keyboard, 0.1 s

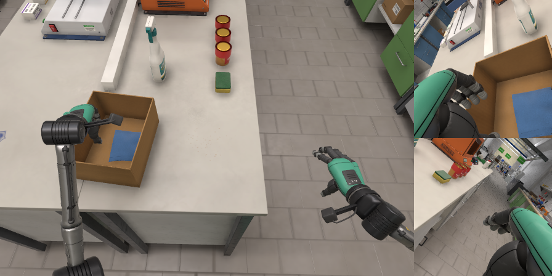R 342 680 319, -6 91 41, -11 -41 90, 96, tips 15 -12 123, 21 106 124, 4 106 125, -12 107 122, -28 104 102. L -304 626 423, -2 99 13, 29 13 -95, 52, tips 15 -13 124, 21 -80 125, 4 -81 125, -13 -81 122, -28 -83 109. Camera 832, 2 84 54, 100 -2 0

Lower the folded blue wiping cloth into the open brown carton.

L> r3 s2 e4 x1
